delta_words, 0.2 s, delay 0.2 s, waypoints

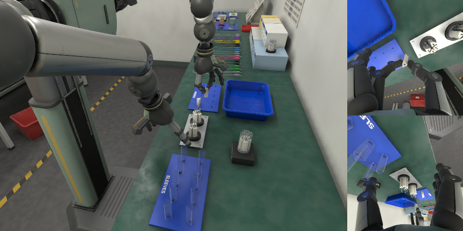R -28 464 561, 24 93 28, -75 0 66, 126, tips 0 -75 145, 23 74 147, 0 74 147, -23 74 147. L 117 434 795, 7 100 6, -73 9 -67, 7, tips 0 13 144, 23 -77 145, 0 -11 146, -23 -78 145. Base. Camera 568, -2 58 81, 100 3 0

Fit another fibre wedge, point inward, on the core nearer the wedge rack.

R right 0 tipnear 1 cw 1i500500500m500500500r500500500 L left 21 up 1 near 45 cw 16 close 7t500495498i500500500m500508497r500500500 B500500500
